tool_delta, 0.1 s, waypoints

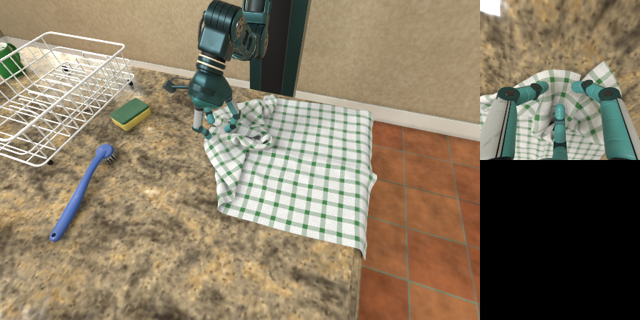R -79 454 464, 0 100 0, 57 0 82, 44, tips 0 -31 153, 26 15 152, -26 15 153. Camera 498, -3 79 61, 100 4 0

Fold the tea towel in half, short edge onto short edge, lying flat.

R501499507500500501499t500500500i500500500m500500499
